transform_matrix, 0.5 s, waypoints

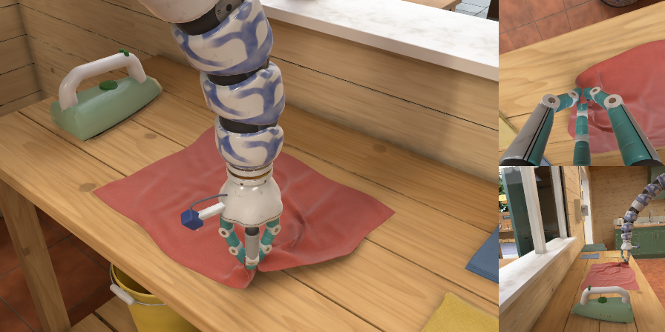R 717 24 59, 0 0 -100, 1 100 0, 0, tips 0 -6 148, 7 5 148, -8 5 148. Camera 679 -536 610, 6 82 -57, 100 -7 -1
matrix: -1.000 0.008 0.003 0.717 0.008 1.000 0.001 0.024 -0.003 0.001 -1.000 0.059; gripper: 0.000; thumb: 0.000 -0.006 0.148; index: 0.007 0.005 0.148; middle: -0.008 0.005 0.148

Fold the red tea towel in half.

matrix: -0.998 -0.061 -0.018 0.708 -0.061 0.998 -0.006 0.034 0.018 -0.005 -1.000 0.068; gripper: 0.045; thumb: 0.000 0.026 0.124; index: -0.029 -0.017 0.112; middle: 0.029 -0.016 0.113
